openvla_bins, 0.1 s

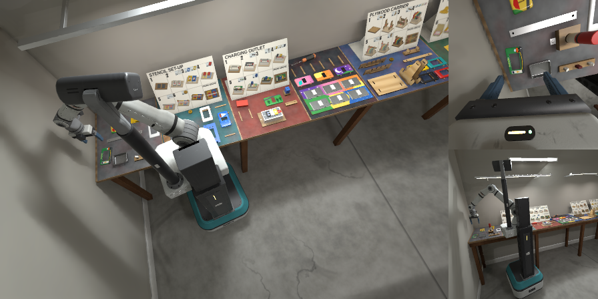R -752 -55 1264, 10 42 90, 99 -13 -4, 86. Base. Camera 1226, -9 -43 -90

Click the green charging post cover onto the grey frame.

124 137 141 128 128 127 199 128 128 128
